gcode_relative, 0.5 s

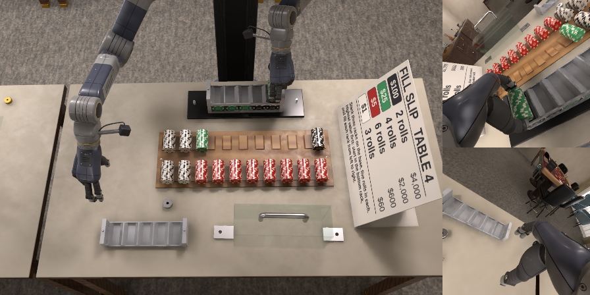R 613 -385 151, 0 0 -100, 99 -14 0, 90, tips 14 -6 124, 24 99 126, 6 99 125, -10 40 66, -21 39 59. L 272 123 100, 0 0 -100, -100 -1 0, 61, tips 15 -10 125, 24 -85 125, 6 -85 125, -10 -42 56, -22 -42 51. Base. Camera 1061 -5 1303, -43 -3 -90, -1 100 -3

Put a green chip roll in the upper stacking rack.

T1 G91 G1 X0.0 Y0.0 Z0.0 A0.0 B0.0 C0.0 S90.1
T2 G91 G1 X0.2 Y-0.2 Z-4.7 A0.0 B0.0 C0.0 S46.1
